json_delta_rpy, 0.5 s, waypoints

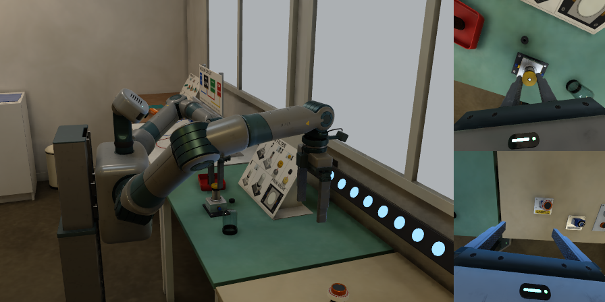R 540 -480 338, 0 0 -100, 0 -100 0, 128. L 430 254 123, 0 0 -100, 56 -83 0, 39. Base. Camera 39 -1575 890, 22 92 -31, 97 -23 0

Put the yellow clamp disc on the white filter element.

{"right": {"position": {"x": -0.2, "y": 0.1, "z": 0.2}}, "left": {"position": {"x": 0.0, "y": -0.2, "z": -9.9}, "grip": 0.45}, "base": {"forward": 0.0, "left": -0.1, "turn_left": 0.0}}
